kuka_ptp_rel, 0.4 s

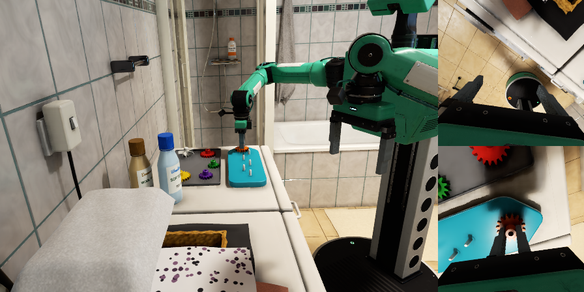R joints 77 77 -88 119 -98 82 -101, 463 -401 56, -1 0 -100, -59 -81 0, 20. L joints 86 50 -63 97 -90 114 -133, 592 313 276, 0 0 -100, 0 -100 0, 110. Torso joints 606. Camera 1095 729 533, -39 -85 -35, -90 43 -4

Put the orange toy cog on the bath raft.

R: PTP_REL {A1 -0.31, A2 0.01, A3 -0.16, A4 -0.01, A5 -0.29, A6 -0.37, A7 0.02}
R: GRIP(0.1)
